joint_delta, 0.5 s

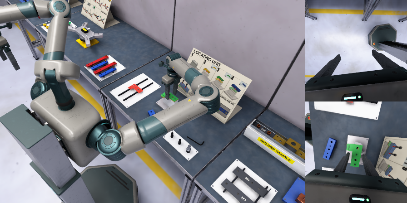R joints 107 33 -105 100 -76 83 -16, 610 -153 101, 0 0 -100, 99 -16 0, 52. L joints 128 20 49 122 47 90 25, 78 571 316, 0 0 -100, 0 -100 0, 128. Torso joints 629. Base. Camera -199 -664 1069, 53 43 -73, 63 -78 0

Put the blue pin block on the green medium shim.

R539524517594526513621500
